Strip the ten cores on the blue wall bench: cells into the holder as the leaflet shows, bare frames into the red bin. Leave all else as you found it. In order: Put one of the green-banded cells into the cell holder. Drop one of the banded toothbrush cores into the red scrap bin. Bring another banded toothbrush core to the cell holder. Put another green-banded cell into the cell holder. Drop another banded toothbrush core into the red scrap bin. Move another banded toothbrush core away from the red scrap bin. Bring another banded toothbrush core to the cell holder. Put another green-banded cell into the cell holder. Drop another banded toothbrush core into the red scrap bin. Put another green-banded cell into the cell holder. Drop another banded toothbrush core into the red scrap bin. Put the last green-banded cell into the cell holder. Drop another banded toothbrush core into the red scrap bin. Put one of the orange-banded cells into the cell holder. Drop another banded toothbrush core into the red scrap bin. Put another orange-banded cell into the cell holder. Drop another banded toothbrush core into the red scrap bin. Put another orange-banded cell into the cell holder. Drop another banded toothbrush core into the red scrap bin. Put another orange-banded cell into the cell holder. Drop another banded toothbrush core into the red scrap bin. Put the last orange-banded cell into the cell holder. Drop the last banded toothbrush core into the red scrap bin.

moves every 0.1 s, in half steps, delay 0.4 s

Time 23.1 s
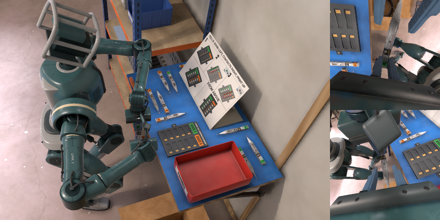C552 R495813451491570570599500513041e437773371 L491821472499600499401499487016e499768547

B512508485
hold
hold
hold
hold
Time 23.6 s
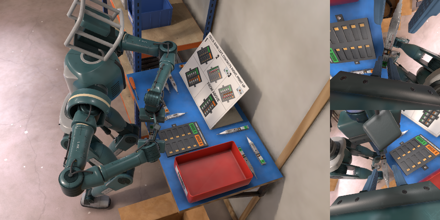C552 R504813451501570571600500498041e434773379 L503821472499600499400499502016e519768545

hold
hold
hold
R507502504 L507500502
R516506512500500500503 L514500506
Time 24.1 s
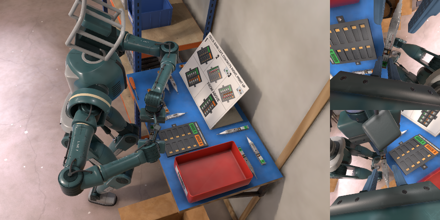C552 R504813451502570571600500498041e434773380 L503821472499600499400499503016e520768545

R524510518 L526500509
R530512522500500500497 L532500509
R533514527 L537500512
R538516528500502500500 L540500513
R540514528 L538500514
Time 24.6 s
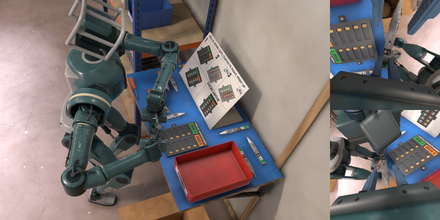C552 R507815453502570571600500498044e438775380 L506821473499600499400499503016e521768547

R540512528 L536500514500502500500
R540514528 L538500514
R542514529500500500503 L540500513
R540516529 L540498515
R538516528500502500495 L540496515
